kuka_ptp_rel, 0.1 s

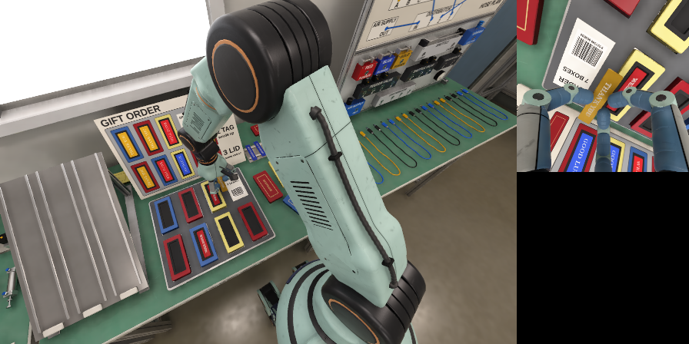R joints -16 30 108 -10 36 -64, 439 119 881, 0 -6 -100, 2 100 -6, 19, tips 0 -22 133, 13 9 132, -13 9 132. Torso joints 278. Base. Head -28 56. Camera 35 177 1516, 49 -26 -83, -47 -88 0

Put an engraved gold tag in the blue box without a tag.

PTP_REL {A1 -2.15, A2 0.59, A3 -1.09, A4 -0.21, A5 0.73, A6 2.24}
GRIP(18.0)
